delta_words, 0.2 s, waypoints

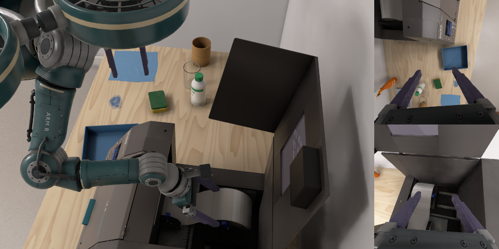R 65 912 531, 60 80 9, -4 14 -99, 80. L -164 827 920, 9 99 -9, -100 9 -2, 80. Camera 1232, 0 75 66, 100 0 0

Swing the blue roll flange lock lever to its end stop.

done
